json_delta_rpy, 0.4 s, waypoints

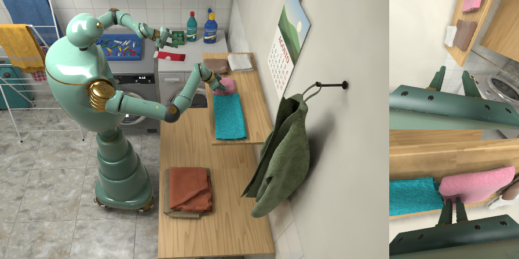R 659 -232 1290, 65 -12 -75, 18 98 0, 10. L 533 127 1382, 87 -26 -42, -42 5 -91, 40. Base. Camera 0 -1224 2450, 27 54 -80, 91 -41 3

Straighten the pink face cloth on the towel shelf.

{"right": {"position": {"x": -0.1, "y": 0.8, "z": -9.6}}, "left": {"position": {"x": 0.5, "y": 0.4, "z": -0.3}}}
